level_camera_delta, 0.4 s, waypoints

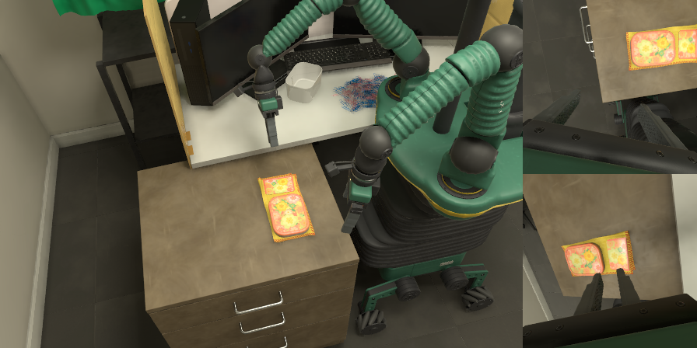R -46 1036 1013, 9 91 -41, -18 42 89, 25. L 145 982 693, -17 99 3, 16 0 99, 99. Base. Camera 1176, -6 76 65, 100 8 0

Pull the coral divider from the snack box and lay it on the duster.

done
